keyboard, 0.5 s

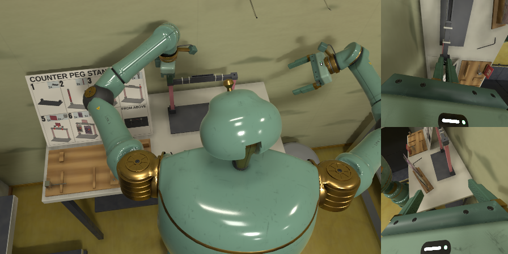R 374 1002 799, -82 57 0, 1 0 100, 110. L -78 1003 802, 0 100 0, -3 0 -100, 7. Base. Camera 1232, 0 86 51, 100 0 0

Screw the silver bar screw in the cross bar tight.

L> z15
